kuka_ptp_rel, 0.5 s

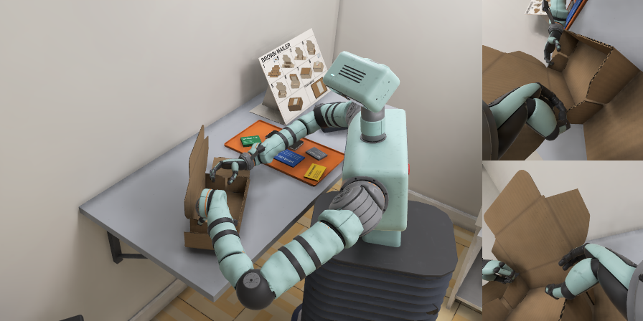R joints 38 57 -51 107 73 6 58, 506 -81 73, 4 98 -20, 99 -2 13, 41, tips 15 14 105, 17 67 105, 5 67 106. L joints 55 58 -45 113 83 -62 -3, 518 125 67, 34 3 -94, -27 96 -7, 0, tips 12 -36 89, 16 -42 90, 6 -38 52. Torso joints 205. Base. Camera 133 1171 1098, 19 -79 -59, -97 -24 0

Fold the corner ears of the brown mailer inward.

R: PTP_REL {A1 0.10, A2 -0.02, A3 -0.60, A4 -0.22, A5 -0.54, A6 0.71, A7 0.02}
R: GRIP(48.4)
R: SET_thumb({thumb_x -2.8, thumb_y -2.8, thumb_z -0.8})
R: SET_middle({middle_x -1.6, middle_y 1.6, middle_z 0.8})
L: PTP_REL {A1 5.28, A2 5.05, A3 1.86, A4 5.98, A5 6.70, A6 -4.83, A7 6.35}
L: GRIP(0.3)
